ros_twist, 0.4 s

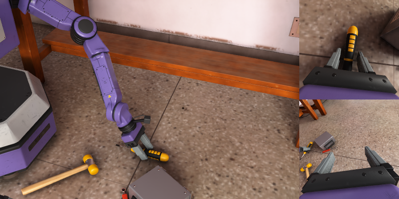R 529 -423 297, 77 29 -57, 34 -94 -1, 94. L 626 148 23, 56 -2 -83, -3 -100 0, 51. Camera 937 -729 1029, -25 74 -62, 94 33 1

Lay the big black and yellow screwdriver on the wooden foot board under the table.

right_twist: {linear: {x: 0.000, y: 0.000, z: 0.000}, angular: {x: 0.00, y: 0.00, z: 0.00}}
right_gripper: {position: 0.094}
left_twist: {linear: {x: 0.001, y: 0.003, z: 0.020}, angular: {x: 0.00, y: 0.00, z: 0.02}}
left_gripper: {position: 0.019}
